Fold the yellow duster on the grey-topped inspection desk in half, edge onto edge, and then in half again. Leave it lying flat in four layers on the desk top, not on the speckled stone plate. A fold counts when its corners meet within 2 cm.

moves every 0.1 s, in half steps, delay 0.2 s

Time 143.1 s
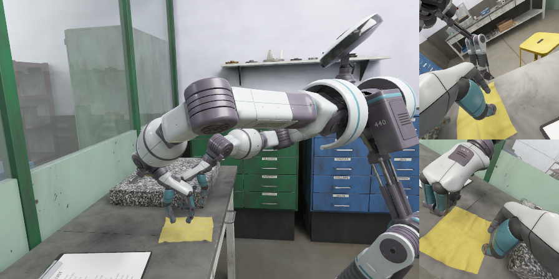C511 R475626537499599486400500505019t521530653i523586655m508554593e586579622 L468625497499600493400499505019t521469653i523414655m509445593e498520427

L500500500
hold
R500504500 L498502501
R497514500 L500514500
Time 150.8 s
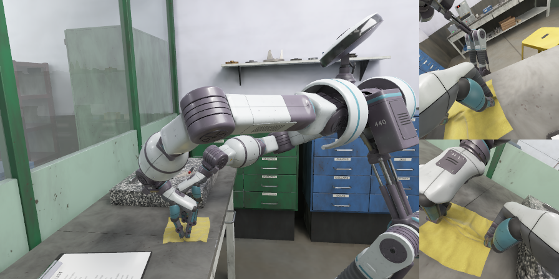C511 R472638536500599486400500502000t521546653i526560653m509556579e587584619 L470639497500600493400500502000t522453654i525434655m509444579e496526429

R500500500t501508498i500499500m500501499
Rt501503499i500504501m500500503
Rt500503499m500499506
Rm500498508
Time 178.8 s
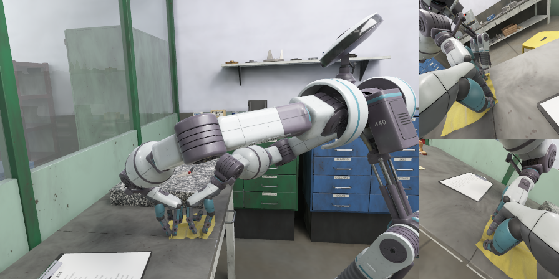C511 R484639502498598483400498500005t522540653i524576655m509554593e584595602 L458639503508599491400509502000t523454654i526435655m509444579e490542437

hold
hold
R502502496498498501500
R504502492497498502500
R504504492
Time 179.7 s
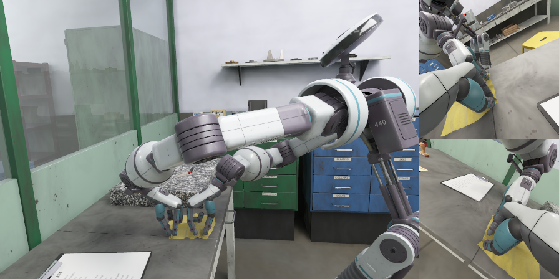C511 R485640500498598481400497499005t522540653i524577655m509554593e585597601 L458639503508599491400509502000t523454654i526435655m509444579e490542437

R500512500
hold
R498512501500500500500t500498500
hold
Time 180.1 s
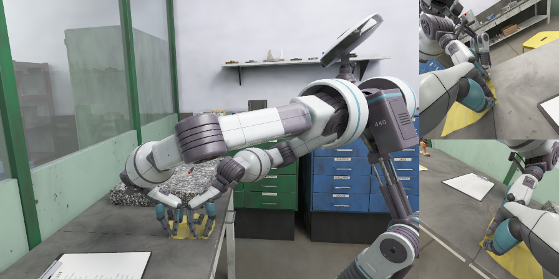C511 R485641500498598481400497499004t521541653i524577655m509554593e585597601 L458639503508599491400508502000t523454654i526435655m509444579e490542437

Rt500498501
Ri500499500 L500500500500500497500
Rt500502501i501495500 L500500500500498493500
Rt500503500 L500500500499498488500
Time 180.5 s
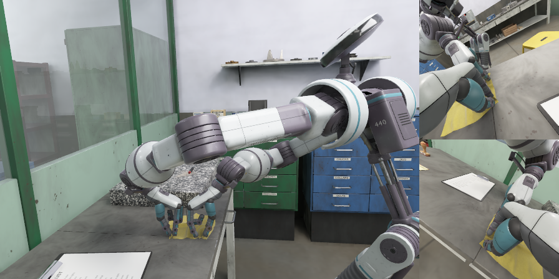C511 R485641500498598481400498498004t521541653i524577655m509554593e585597601 L458639503508599491400509502000t523454654i526435655m509444579e490542437

R497512502t500504500i501495500 L501502502499498486500
R495512503t499504500i500495500 L503502500500500483500
R494510505i500495500 L503502500501500484500
R494510505t499502500i500495500 L502500499501498487500
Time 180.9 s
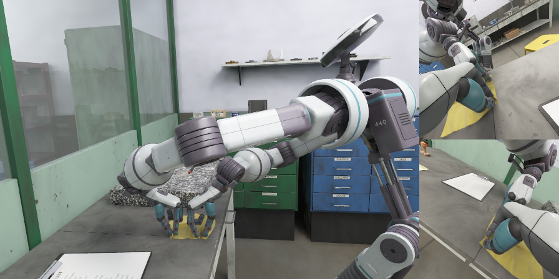C511 R485641500498598481400498498000t522544653i524572655m509554593e585597601 L459639503515598491401515501000t523454654i526435655m509444579e490545438

Rt499502501i501495500
R495510503t499502500i501495499
Rt499503501i501494499
R496512505t499501499i500497499 L498502501
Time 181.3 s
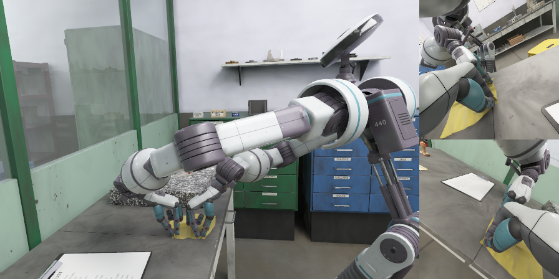C511 R484641500498598481400498498000t523548653i525566656m509554593e585597601 L460639503524597491403524500000t523454654i526435655m509444579e489548440

R496512505500500500500t499506498i501493498m500500498
Rt500513496i502488496m500499496
Rt500515496i502487495
Rm500500496
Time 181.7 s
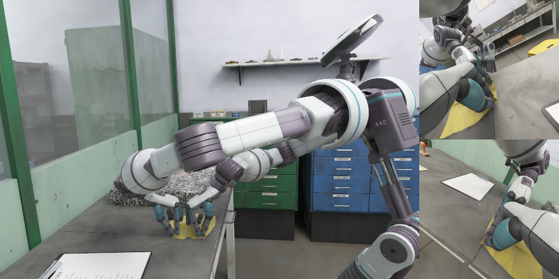C511 R484641500498598481400498498000t523548653i525563655m509554592e585597601 L460639503524597491403524500000t523454654i526435655m509444579e489548440

Rm500500496
Rm500500496
Rm500500496
Rm500500496
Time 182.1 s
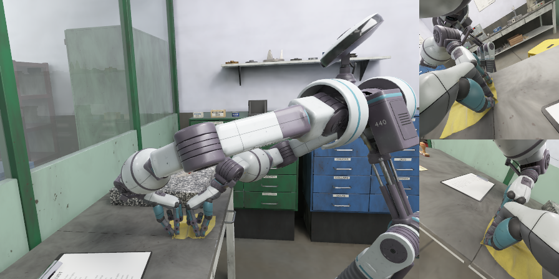C511 R484641501498598481400498498000t523550654i525564655m509554586e585597601 L460639503524597491403524500000t523454654i526435655m509444579e489548440

R497510502m500500496
R497508502m500500497
R498504501m500501497
R500498503 L498498501
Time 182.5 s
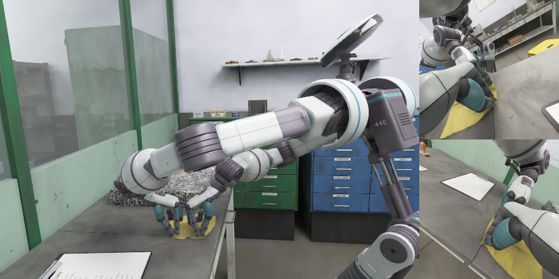C511 R484641501498598481400498498000t523550654i525564655m509554581e585597601 L460639503524597491403524500000t523454654i526435655m509444579e489548440

R500492503m500502499 L500496503
R499486506 L501490504
R500482507 L502488506
R500482507 L500486507
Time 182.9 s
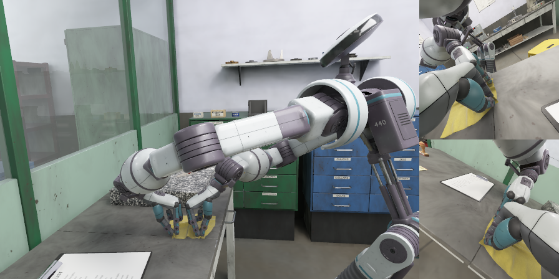C511 R484640501498598481400498498000t522550654i525564655m509556579e584596602 L460638503524597491403524500000t523454654i526435655m509444579e489548440

R500484507e502500503 L500488507
Re503502500 L500492503499500498500
Rt501511497i502491497
L500500500
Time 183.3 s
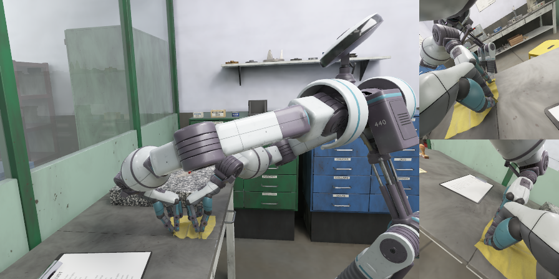C511 R484637502498598481400497498000t522550654i525564655m509556579e584595603 L460636505524597491403524500000t523454654i526435655m509444579e489548440

Rt501510497m500499501
Rt500504499i500496499
Rt500502499i500498500m500499504
Rt499501499m500499506
Rt499500499i500499500m500499508 L502500499
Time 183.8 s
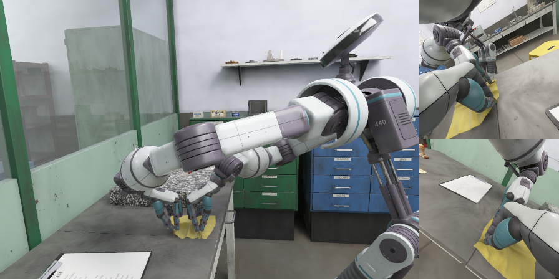C511 R484637503498598481400498498000t522550654i525566656m509555580e585595603 L460635505524597491403524500000t523454654i526435655m509444579e489548440

Rt500501499m500500507
Rt500503499i500499500m500500505
Rt501505499i501496499m500500501
Rm500500498
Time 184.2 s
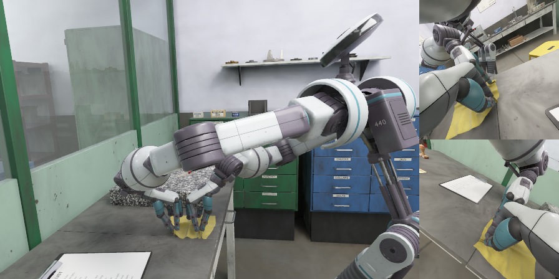C511 R484637503498598481400497498000t521548653i525566656m509554589e585595603 L460635505524597491403525500000t523454654i526435655m509444579e489548440

R501498502500502500500t500503499i500498499m500500498
R505498504500504500500t500494500i499507501m500500501 L500502500
R509498509502508499500t500485500i498516501m500500504 L500504500
R512498513502512499500t500484499i497519501m500500505 L501506502501500502500
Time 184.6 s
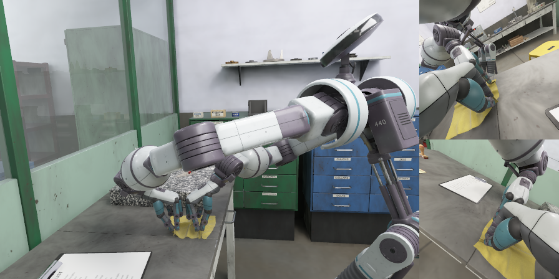C511 R484637503498598481400497499000t521548654i525565655m509554588e585595603 L460635505524597491403525500000t523454654i526435655m509444579e489548440

R513498515503514500500i498515500 L501508502501500504500
R516500516504516499500t500495500i499507499 L502508499
R517504513503516498500 L502508499499502506500
R512508513503512498500i500501499 L500510500500502507500
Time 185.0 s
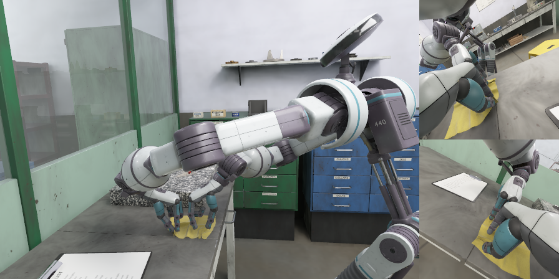C511 R486636505496598482400497507015t521533653i523583656m509554593e586596604 L460637505523597491403523500000t523454654i526435655m509444579e489548440

R509512509502508499500 L500510500500500507500
R503514505 L501506502500500507500
R501516502 L503504500
R500516500 L502502499501500504500
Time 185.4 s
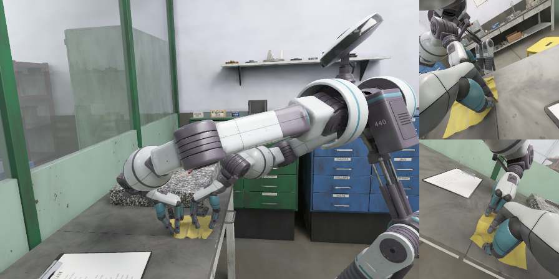C511 R489638508496599484401498515016t521532653i523584655m509554593e586597605 L460638505519598491402519500000t523454654i526435655m509444579e489547439

R500516500
R500516500
R500514500
R500512500
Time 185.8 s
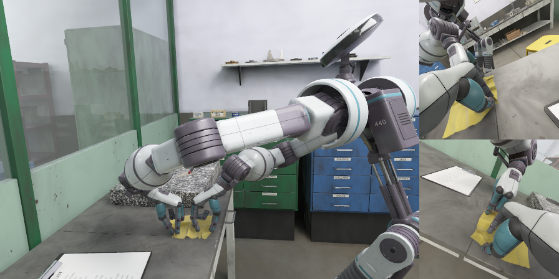C511 R489641508496599484401498515016t521532653i523584655m509554593e587598605 L460639505516598491401516501000t523454654i526435655m509444579e490545438

Ri500499500
hold
hold
hold
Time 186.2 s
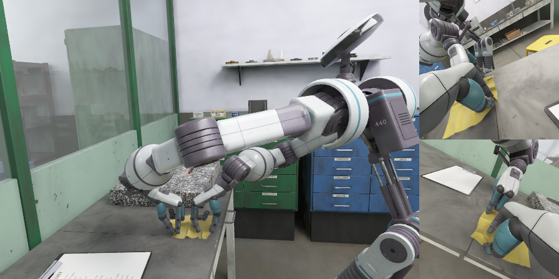C511 R489641508496599484401499515015t521533653i523583655m509554593e587598604 L461639505516598491401516501000t523454654i526435655m509444579e490545438

L498500501
hold
L496502501
hold
Rt501500501
L500500500
R500512500i500497500
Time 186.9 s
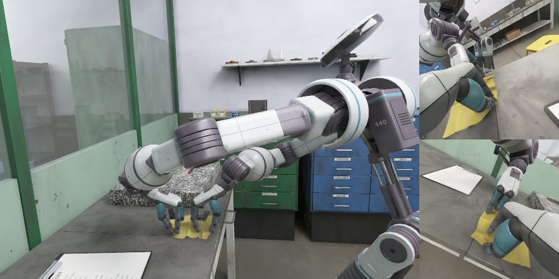C511 R489641508497599484401499515015t521533653i523583655m509554593e587598604 L460639505516598491401516501000t523454654i526435655m509444579e490546438

Rt500504500i500494500e505512497 L502500499
Rt500506500 L503502500
Ri501494500 L504502499
Rt501506500i501494500 L504502499
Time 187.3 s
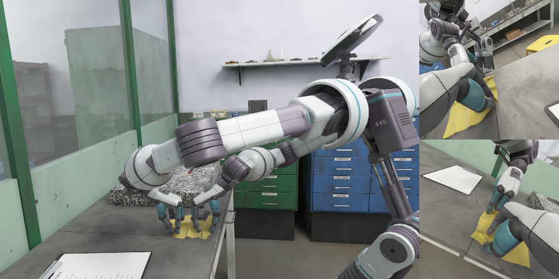C511 R489641508497599484401499515012t521534654i523579655m509554593e587599604 L461638505516598491401516501000t523454654i526435655m509444579e490545438

R496514501t501508499i501494500 L504502499
Rt501508499i501494500 L503502500
Rt501509499i501494500 L503502500
Ri500494500 L503502500
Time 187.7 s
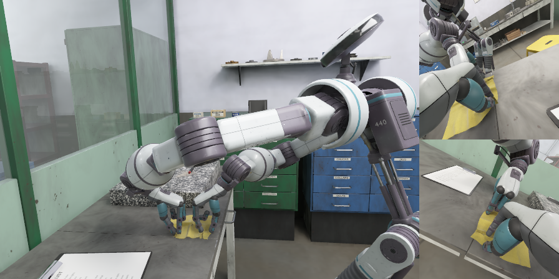C511 R489641508497599484401499515006t521537654i524572655m509554593e587599604 L462639505516598491401516501000t523454654i526435655m509444579e490544438

Rt500507499i500494499 L503502500
Rt500507499i501493498
Rt500506500 L500502500
Rt500506500
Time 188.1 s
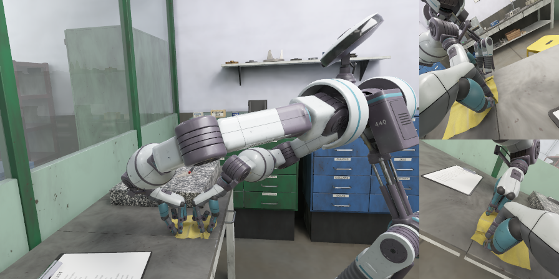C511 R489641508497599484401499515000t521542654i525566656m509554593e587599604 L463639505516598491401516501000t523454654i526435655m509444579e490544437

Rt500506500i500499500
Rt500508499
Rt500509499
Ri500499500
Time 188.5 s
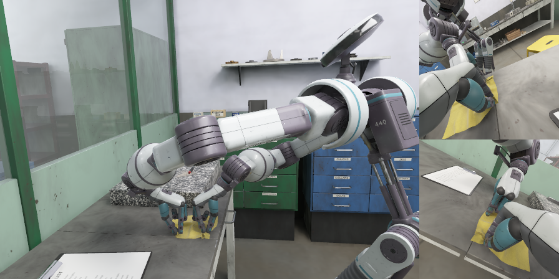C511 R489641507496599484401499515000t521546654i525563655m509554593e587599604 L463639505516598491401516501000t523454654i526435655m509444579e490544437

Rt501509497i501496499m500500499
Rt501512496i502490497m500499496
Rt501516495i502486495
Rm500500496
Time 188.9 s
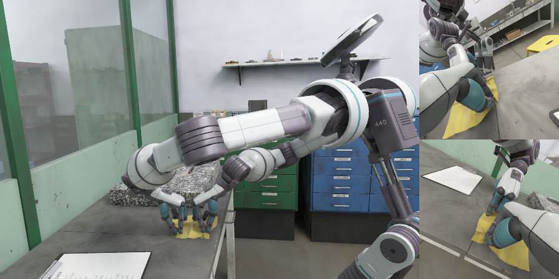C511 R489641507496599484401499515000t521550654i525565655m509554593e587599604 L463639505516598491401516501000t523454654i526435655m509444579e490544437

Rm500500496
Rm500500496
Rm500500496
Rm500500496
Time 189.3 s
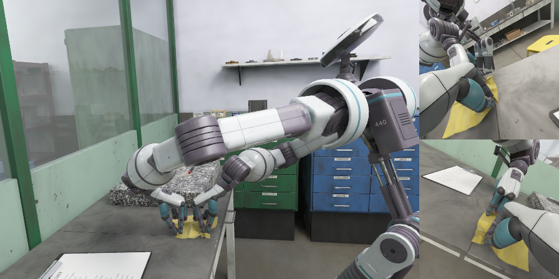C511 R489641507496599484401498515000t521550654i525564655m509554587e587599604 L463639505516598491401516501000t523454654i526435655m509444579e490544437

Rm500500496
Rm500500496
Rm500501497
Rm500501498
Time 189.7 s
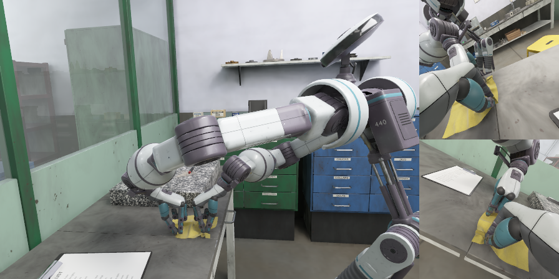C511 R489641507496599484401498515000t521550654i525564655m509554582e587599604 L463639505516598491401516501000t523454654i526435655m509444579e490544437

Rm500502498
R498512504
R498510504
R498506504
R498500504
R498496501
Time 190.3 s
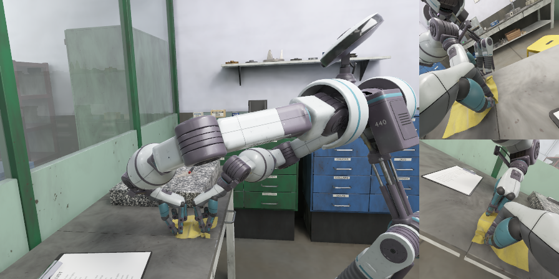C511 R489641507496599484401499515000t521550654i525564655m509556579e587599604 L463639505516598491401516501000t523454654i526435655m509444579e490544437

R500490500t502515495
R502486499t502513496i502488496
R500484500t502509497i502492497
R500486500i501493498m500500501 L500500500
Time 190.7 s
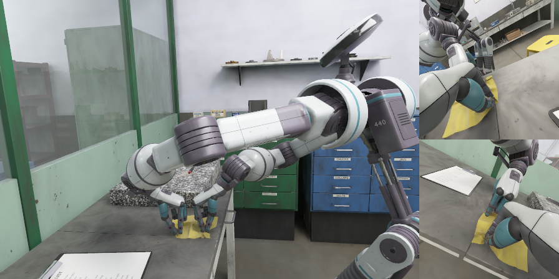C511 R489641508496599484401498515000t520551654i525564655m509556579e587598604 L463639505516598491401516501000t523454654i526435655m509444579e490544437

R500486500t502511497i501491497
R500488500t502513496i501491497
R500490500t502514496i502489496
R500496500t502515495i502487495
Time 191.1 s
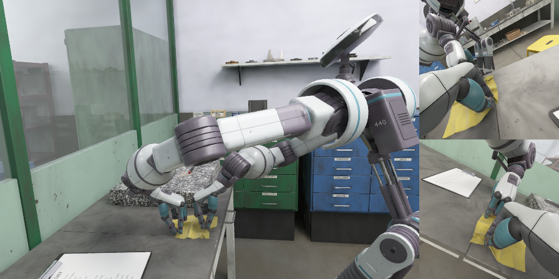C511 R489637508496599484401498515000t520550654i525565655m509556579e586597605 L463639505516598491401516501000t523454654i526435655m509444579e490544437

Rt502516495i502486495m500500499
Ri503485495
hold
hold
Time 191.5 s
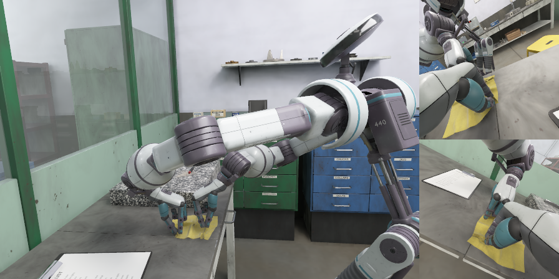C511 R489636508496599484401498515000t520551654i525565655m509556579e586596605 L463639505516598491401516501000t523454654i526435655m509444579e490544437

Rt501501499i499500500m500499505
Rt501500499i499502500m500498509
Rm500499510
Rm500500508
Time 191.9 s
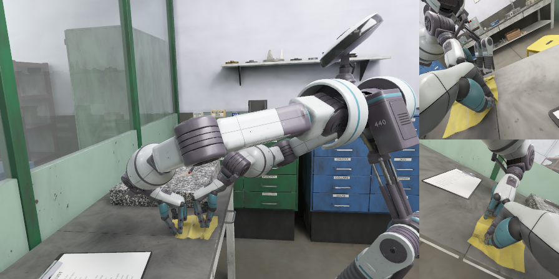C511 R489636508496599484401498515000t520549654i526565655m509555581e586596605 L463639505516598491401516501000t523454654i526435655m509444579e490544437

Rt501502499m500500505
Rm500500503
Rm500500502
Rt501504499
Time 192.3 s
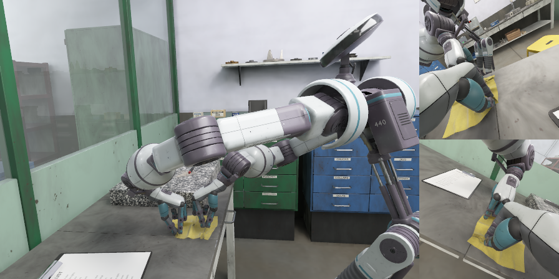C511 R489636508496599484401498515000t520547654i526563655m509554591e586596605 L463639505516598491401516501000t523454654i526435655m509444579e490544437

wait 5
Rt501503499
hold
Rt500503499
hold
hold
hold
Rm500500499
hold
hold
hold
Ri500503501
hold
hold
Rt501507498i501497499m500500499
Rt502512496i502491496m500500496
